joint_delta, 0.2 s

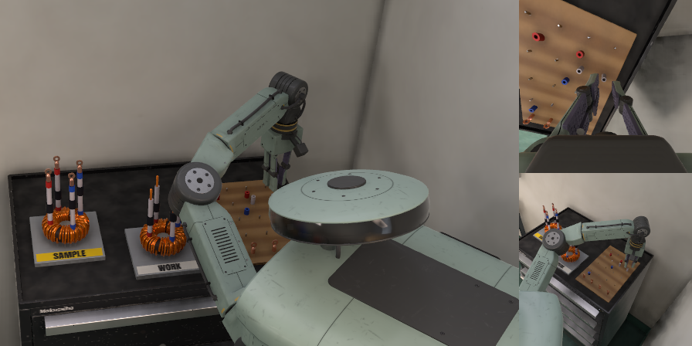R joints 18 115 85 72 -113 -102 -73, 534 -487 66, 0 0 -100, -35 -94 0, 22. Torso joints 619. Base. Camera -288 1022 1244, 41 -72 -56, -83 -56 10

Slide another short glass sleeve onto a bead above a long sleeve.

R488489510527504521491500 B500500500
